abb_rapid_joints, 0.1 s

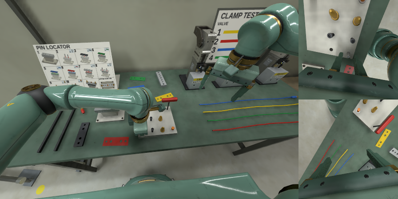R joints 116 67 -96 121 -118 117 -126, 400 -303 214, 0 0 -100, 63 78 0, 110. L joints 83 15 -91 117 111 -112 48, 339 9 61, 0 0 -100, -100 0 0, 33. Torso joints 319. Base. Camera 150 -7 499, 63 -6 -77, -9 -100 0
T_ROB_R: MoveAbsJ [115.9,67.4,-96.3,121.4,-117.7,117.0,-126.0], vmax, fine, tool0;
T_ROB_R: g_MoveTo 110.0;
T_ROB_L: MoveAbsJ [83.0,15.4,-91.4,116.7,111.4,-111.9,48.0], vmax, fine, tool0;
T_ROB_L: g_MoveTo 32.7;
Set_torso [318.5];
Set_base [0.0,0.0,0.0];

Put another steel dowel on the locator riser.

T_ROB_L: MoveAbsJ [81.4,15.5,-92.1,116.3,109.2,-111.3,47.4], vmax, fine, tool0;
Set_base [0.0,-0.1,0.0];
